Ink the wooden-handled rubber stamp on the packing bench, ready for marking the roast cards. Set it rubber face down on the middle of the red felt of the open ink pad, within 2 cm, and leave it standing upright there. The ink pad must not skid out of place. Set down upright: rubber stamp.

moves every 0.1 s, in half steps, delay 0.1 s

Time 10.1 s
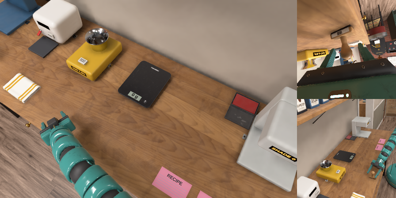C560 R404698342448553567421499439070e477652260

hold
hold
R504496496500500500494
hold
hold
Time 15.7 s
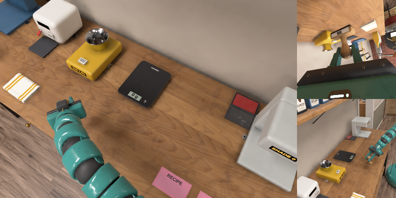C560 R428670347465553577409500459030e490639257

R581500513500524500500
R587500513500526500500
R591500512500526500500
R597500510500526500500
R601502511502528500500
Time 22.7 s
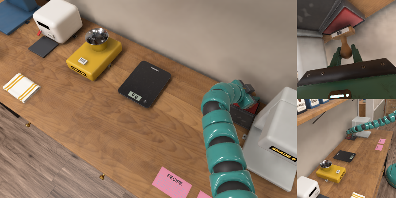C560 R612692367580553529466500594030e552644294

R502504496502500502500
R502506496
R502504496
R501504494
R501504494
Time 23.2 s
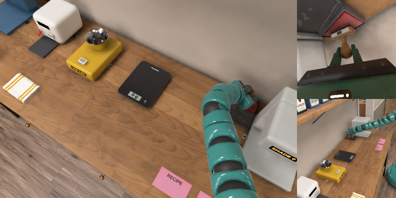C560 R613694367579554529466499594030e553645294

R500504496
hold
R500504496
hold
hold
R500504496500500500518
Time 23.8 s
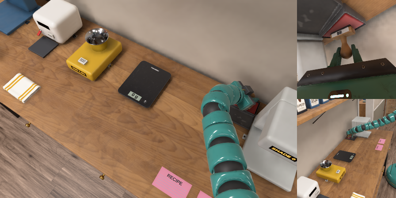C560 R612694367579553529466499594030e553646294

hold
hold
hold
hold
R501496494
hold
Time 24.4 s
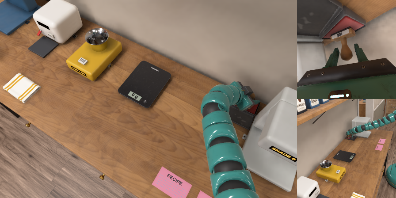C560 R612695367579553529466499594048e553646294

hold
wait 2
R498496496
R497494494
R493490493
R489488491
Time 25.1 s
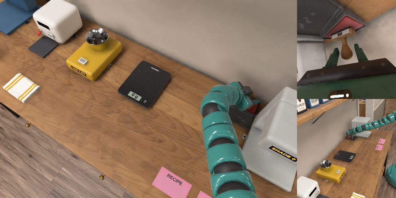C560 R611695367579553529466499594048e552646293

R485488489
R481488486e487498493
R475484488e482496495
R471478488e481494492
R469476485
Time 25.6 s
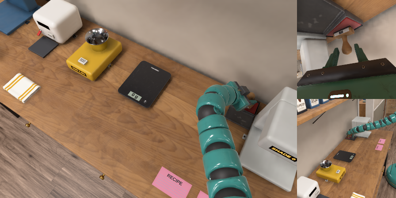C560 R606691364579553530466499594048e549646290

R467476485500500500513
R467474485
R469476481500502500530
R467474481
R467474483500502500530
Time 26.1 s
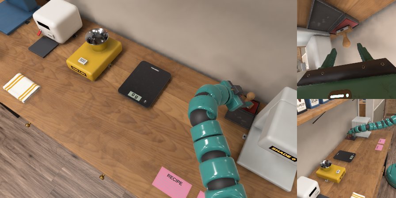C560 R596685361579554530466499594078e546648286

R465474485
R467474485500500498513
R471476486
R473476488
R475478488
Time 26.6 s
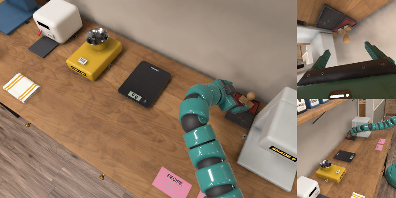C560 R587679358579553530465499594108e542648283

R479482488
R483484491
R485486493
R491490493
R497494494
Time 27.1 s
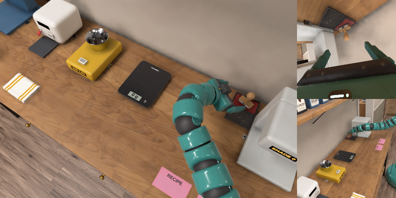C560 R582675356579553530465499594108e540647282

hold
hold
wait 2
R498496498
hold
hold
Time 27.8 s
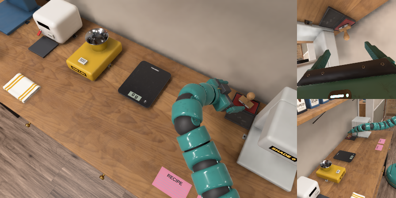C560 R582675356579553530466499594108e539647282

hold
hold
hold
hold
hold
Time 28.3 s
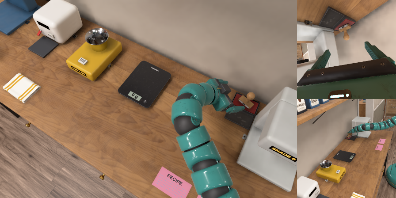C560 R582675356579553530466499594108e539647282

hold
hold
hold
hold
hold
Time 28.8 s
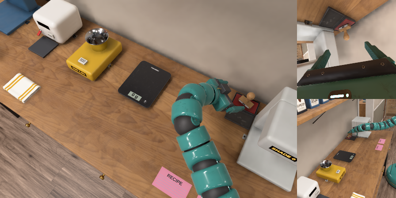C560 R582675356579553530466499594108e539647282

done
